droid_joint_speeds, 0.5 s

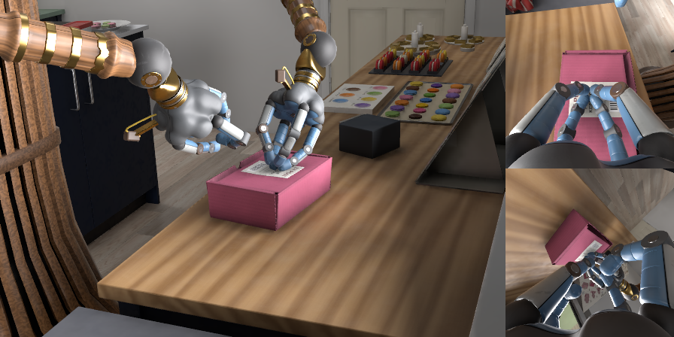R joints 64 84 -114 114 110 -38 -49, 584 -133 977, 4 70 -72, 14 71 69, 26, tips 0 1 178, 34 0 132, 0 47 179, -34 0 133. L joints 39 80 -117 89 130 -39 57, 659 12 902, -11 -70 -71, -78 -38 50, 8, tips 0 14 179, 14 0 179, 0 -14 180, -14 -1 179. Torso joints 415. Base. Camera 1202 -1338 1411, -38 86 -34, 92 39 -5

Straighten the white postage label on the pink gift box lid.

[0.12, 0.25, 0.08, 0.09, 0.06, -0.19, 0.05, 0.87, 0.000, 0.000, 0.000, 0.000, 0.000, 0.000, 0.000, 0.000, 0.000, 0.000, 0.000, 0.000, 0.00, -0.02, 0.00, -0.02, 0.00, 0.00, -0.02, 0.91, 0.000, 0.000, 0.000, 0.000, 0.000, 0.000, 0.000, 0.000, 0.000, 0.002, 0.003, -0.001, 0.010, 0.000, 0.000, 0.000]
